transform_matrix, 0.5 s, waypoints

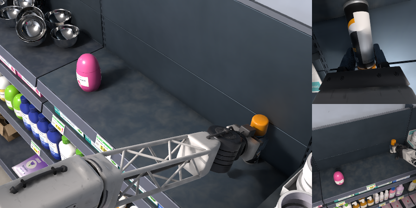R 812 -14 96, 90 0 -43, 0 100 0, 47. Camera 43 -408 956, 51 54 -67, 74 -68 2
matrix: -0.426 -0.001 0.905 0.812 0.001 1.000 0.002 -0.014 -0.905 0.001 -0.426 0.096; gripper: 0.047

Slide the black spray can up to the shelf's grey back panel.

matrix: -0.424 0.000 0.906 0.813 0.001 1.000 0.001 -0.015 -0.906 0.002 -0.424 0.096; gripper: 0.076
